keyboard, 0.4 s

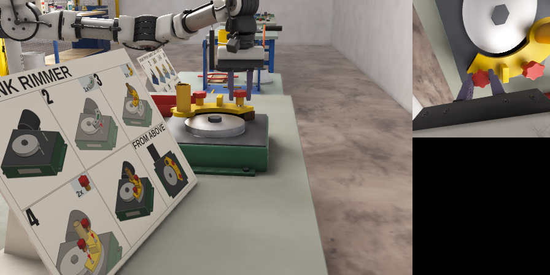R 83 249 1118, 0 100 0, -100 0 6, 32. Base. Camera 369, 0 31 95, 100 1 0

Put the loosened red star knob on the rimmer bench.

> r2 q3 x31
